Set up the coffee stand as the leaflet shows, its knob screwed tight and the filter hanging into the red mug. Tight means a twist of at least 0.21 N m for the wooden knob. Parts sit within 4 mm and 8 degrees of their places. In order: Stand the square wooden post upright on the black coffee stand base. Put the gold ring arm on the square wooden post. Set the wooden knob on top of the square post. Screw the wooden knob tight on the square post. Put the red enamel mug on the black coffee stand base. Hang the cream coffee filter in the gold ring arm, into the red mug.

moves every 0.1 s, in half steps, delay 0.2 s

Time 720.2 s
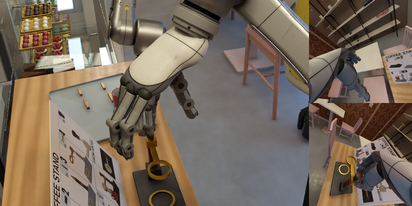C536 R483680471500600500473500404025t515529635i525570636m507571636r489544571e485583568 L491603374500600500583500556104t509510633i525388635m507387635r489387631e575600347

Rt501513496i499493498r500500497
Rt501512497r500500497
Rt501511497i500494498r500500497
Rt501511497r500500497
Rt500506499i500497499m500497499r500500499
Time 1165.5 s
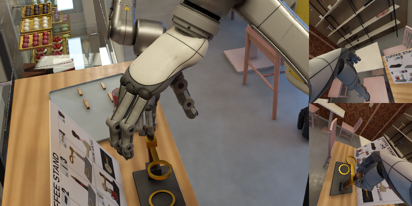C536 R483680471500600500473500404022t515532634i526569635m507570635r489544569e485583568 L491603375500600500583500556104t509510633i525388635m507387635r489387631e575600347

Rt501514496i499493498m500493497r500500497
Rt500511497i499494499m500494498r500500497
Rt500511497i499495499m500495498r500501497
Rt500511498r500501497
Rt500506499i500498499m500497499r500500499
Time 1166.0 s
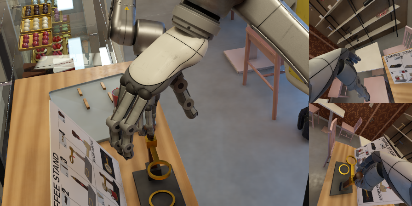C536 R483680471500600500473500404022t515531634i526569635m506570635r489544565e485583568 L491603375500600500583500556104t509510633i525388635m507387635r489387631e575600347

Rt500501500i500500499m499500500r500499502
Rt500500499i500501500m500501500
Rt500500499
Rt500499500i500501501m500501500
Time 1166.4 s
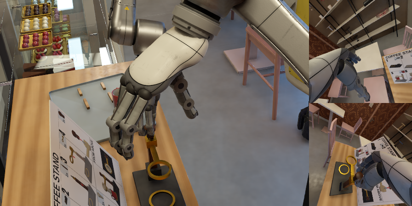C536 R483680471500600500473500404024t515530634i526569635m506570635r489544564e485583568 L491603374500600500583500556104t509510633i525388635m507387635r489387631e575600347

Rt500499500i500501500m500501500
Rt499496500i500505500m500505500
Rt499496500i500505500r500500503
Rr500500504
Ri500502500r500500504
Rr500500503
